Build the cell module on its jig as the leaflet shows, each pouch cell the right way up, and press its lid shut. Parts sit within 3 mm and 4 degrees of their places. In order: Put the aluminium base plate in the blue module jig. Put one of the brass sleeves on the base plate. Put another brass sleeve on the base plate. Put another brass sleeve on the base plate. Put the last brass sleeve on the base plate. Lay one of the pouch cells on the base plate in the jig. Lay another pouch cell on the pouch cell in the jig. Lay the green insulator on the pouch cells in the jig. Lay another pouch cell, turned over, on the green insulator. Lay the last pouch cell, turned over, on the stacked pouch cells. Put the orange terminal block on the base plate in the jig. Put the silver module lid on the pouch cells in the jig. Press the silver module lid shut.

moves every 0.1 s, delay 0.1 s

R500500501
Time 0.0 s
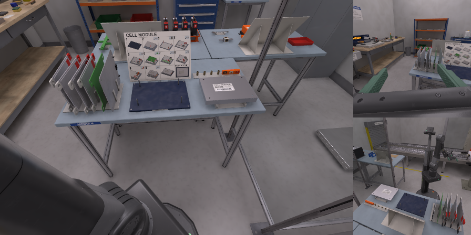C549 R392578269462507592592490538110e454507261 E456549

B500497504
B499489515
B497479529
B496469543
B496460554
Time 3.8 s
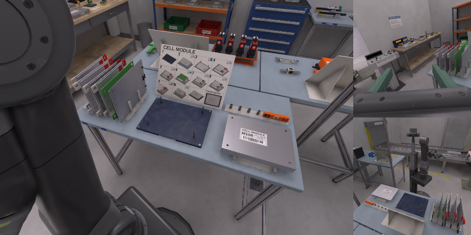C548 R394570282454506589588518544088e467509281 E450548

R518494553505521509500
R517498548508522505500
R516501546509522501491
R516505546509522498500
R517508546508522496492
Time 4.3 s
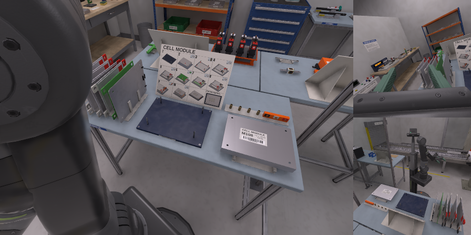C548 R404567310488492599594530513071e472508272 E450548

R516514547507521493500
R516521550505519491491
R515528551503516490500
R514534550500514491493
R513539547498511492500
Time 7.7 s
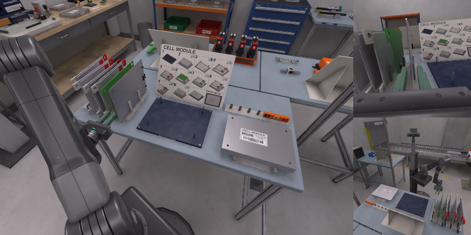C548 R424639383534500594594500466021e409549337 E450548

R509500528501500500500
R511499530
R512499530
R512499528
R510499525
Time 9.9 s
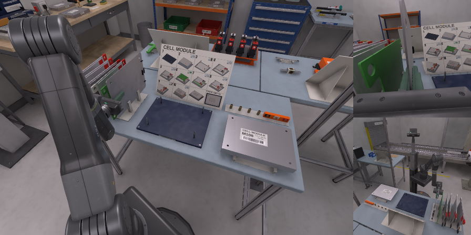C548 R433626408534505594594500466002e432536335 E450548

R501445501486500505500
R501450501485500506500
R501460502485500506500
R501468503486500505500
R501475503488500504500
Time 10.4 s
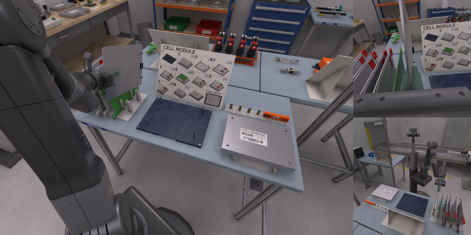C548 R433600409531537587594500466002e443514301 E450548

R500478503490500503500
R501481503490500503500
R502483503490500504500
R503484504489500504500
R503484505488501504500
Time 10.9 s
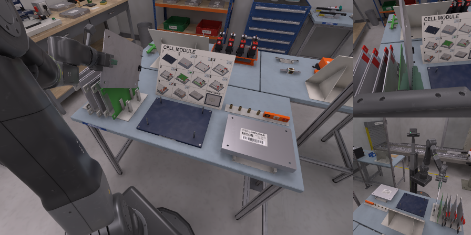C548 R434590411527560575594500467002e444511292 E450548

R503484506485501505500
R503485508482500506500
R504488510480500507500
R505492512479500508500
R506498513478500508500
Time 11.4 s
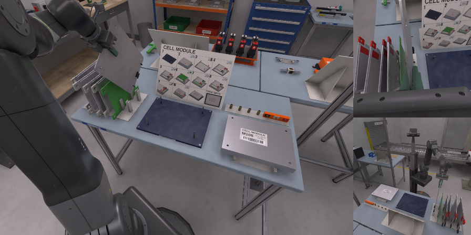C548 R435583415518585550594500466002e443513299 E450548

R506503513478500508500
R506508513479500507500
R506510512481500506500
R505509509486500505500
R504506505491500503500
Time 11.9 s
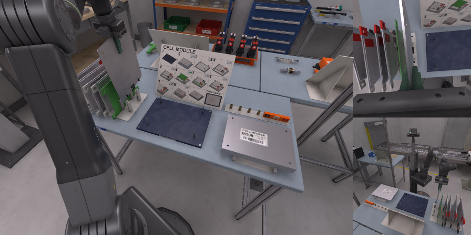C548 R437585422504599510594500467002e441526324 E450548

R502502501495501501500
hold
R501499498500500500500
hold
hold
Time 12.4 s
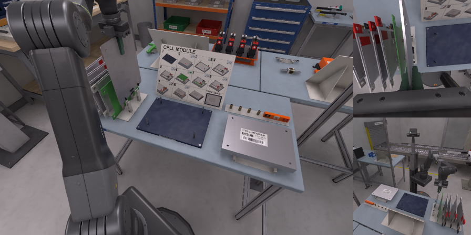C548 R438588424501600501594500467002e441531331 E450548

R500506497
R500515496
R500521497
R500523498500500501500
R500525498
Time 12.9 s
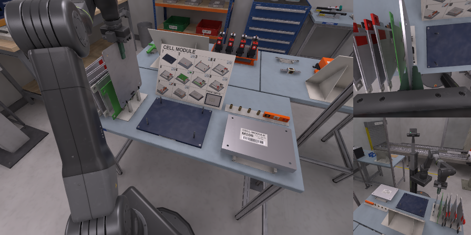C548 R438594424500600501594500467002e442530330 E450548

R500524498
R500523498
R500521498
R500517498
R499511498
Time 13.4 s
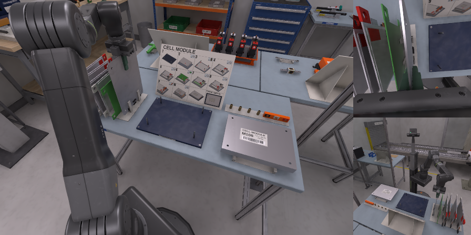C548 R438608424500600501594500467002e441531332 E450548

R500505498
hold
hold
hold
R500499499500500500520
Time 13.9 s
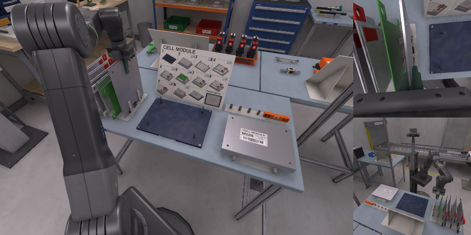C548 R438611424500600501594500467002e441532332 E450548

hold
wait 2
R500499498
hold
R500498497
R498495494504500499500
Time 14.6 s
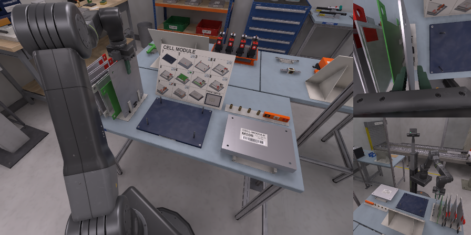C548 R438611424500600501594500467022e441532333 E450548

R496490490509500497500
R495484485514500495500
R494481482518500493500
R493483479521500492500
R492487478522501492500
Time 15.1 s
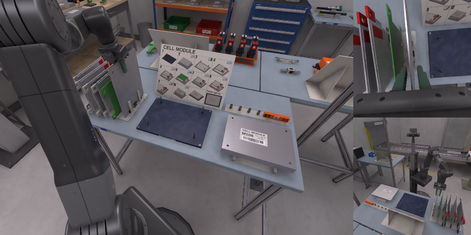C548 R436605417508597524594500467022e441522318 E450548

R493494478522501492500
R493500478522500492500
R493503481520499493500
R494504485517499494500
R497508491514500495500
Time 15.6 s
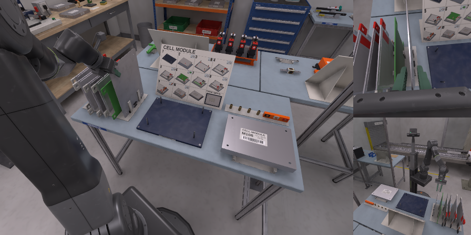C548 R432604407521578558594500467022e442513298 E450548

R499511495512500496500
R500514499511500497500
R501515502511500497500
R501516503511500496500
R502517503511500496500
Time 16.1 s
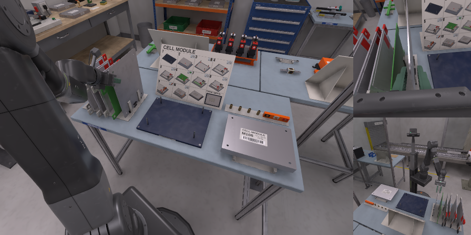C548 R431611406527562574594500466022e441514299 E450548

R502518503511500496500
R501518504512499496500
R500515503510499497500
R501511502508500498478
R500506500
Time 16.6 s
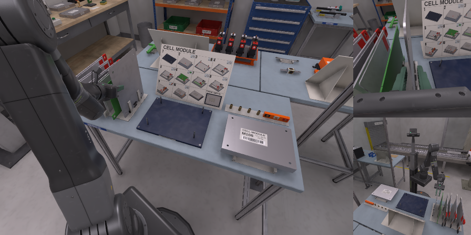C548 R432620408530545584594500466022e439519312 E450548

hold
hold
hold
hold
hold
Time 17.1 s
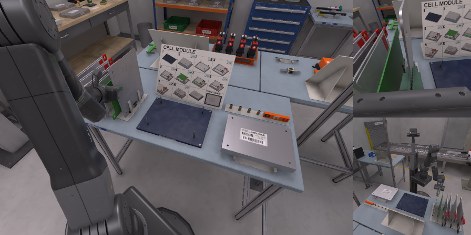C548 R432621408531543585594500466002e439520315 E450548

hold
R500488499
R500475499
R500459499
R501451499502500499500
R505451496500500495500
R510459493498500489500
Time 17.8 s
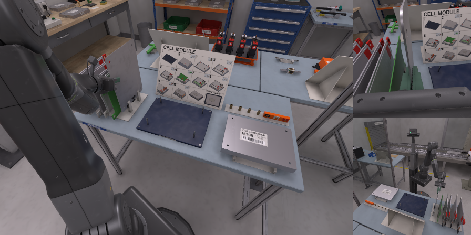C548 R432607408530544584594499466002e442515303 E450548

R518479487495500480500
R520496485494500476500
R522505485493500475500
R523508484492500475500
R526511484492500475500
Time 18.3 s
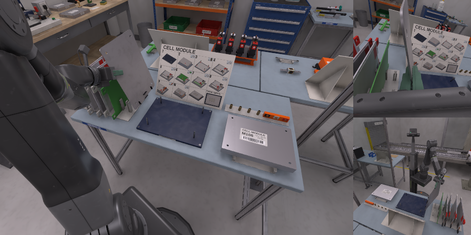C548 R441598402545541580588464469002e443512296 E450548

R528515484492500475500
R531521485492500475500
R534527485492500476500
R537532485492500476500
R538535485491500475500
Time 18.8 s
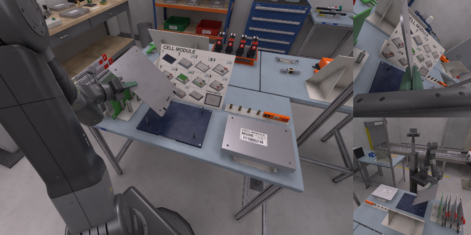C548 R457609394561528574561424478002e442516307 E450548

R538539485491500475500
R537542485492501476500
R533546486493501478500
R528547488494501481500
R522543490495500485500
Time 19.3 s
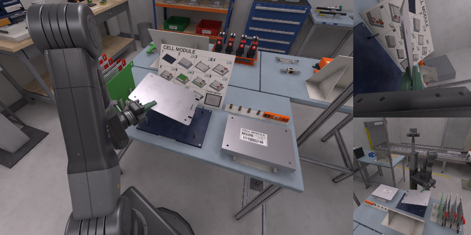C548 R477631387569509572521402493002e447536338 E450548

R516537492497500488500
R511527494498501491500
R508517496499501494500
R504507497500500497500
hold
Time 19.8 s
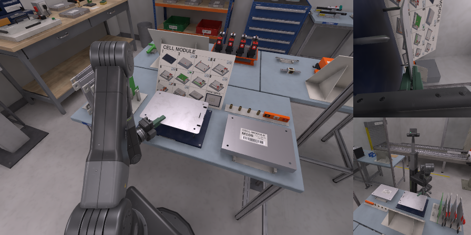C548 R485649384571500571501400500002e455560359 E450548

hold
hold
hold
R500503499500500499500
R499508498499500499500
R499509499498500499500
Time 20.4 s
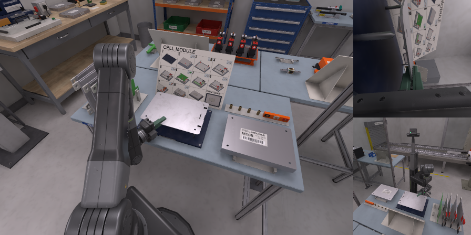C548 R485651384570501571501400501002e455562360 E450548

R500507499498500500500
R500504499497500501500
R500502499496500501511
hold
R500498499500500499500
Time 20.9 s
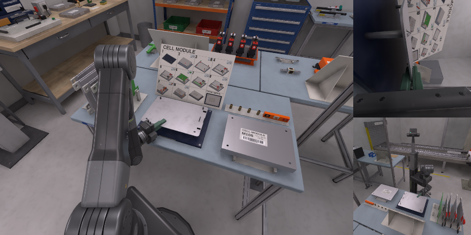C548 R485655383570508571503400508002e455562360 E450548

R500498499
hold
hold
R500499498499500500500
R499502495495500502500
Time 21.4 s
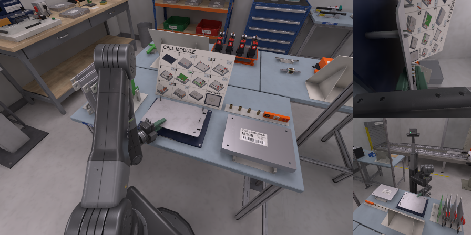C548 R485655384570507571502400508013e455562360 E450548

R498506492491500504500
R496509491487500505500
R496510490485500506500
R496510489485500506500
R496509489485500506500
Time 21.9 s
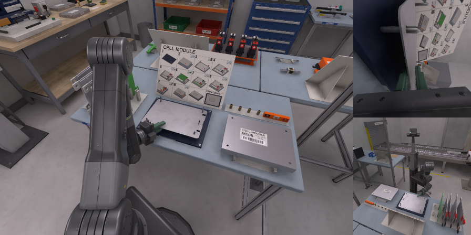C548 R484659380569525568509404527013e455555355 E450548

R496506488489500504500
R495502486495500502500
R495500485
R495499486
hold
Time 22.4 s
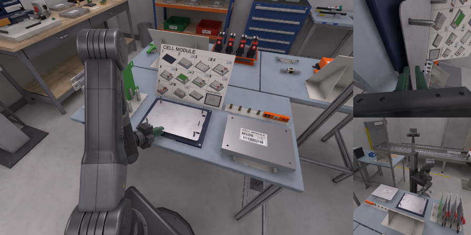C548 R482662374567540563514410541013e453549351 E450548

R499499497
hold
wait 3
R499500499
hold
hold
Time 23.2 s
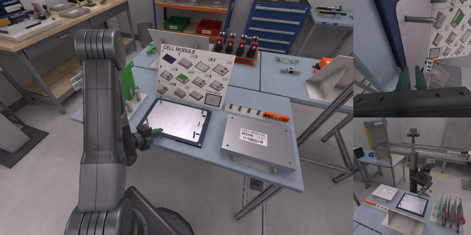C548 R481661372567539563515410541013e452550352 E450548

hold
R500489498
R500477498
R501465497500501500500
R506460499499504500500
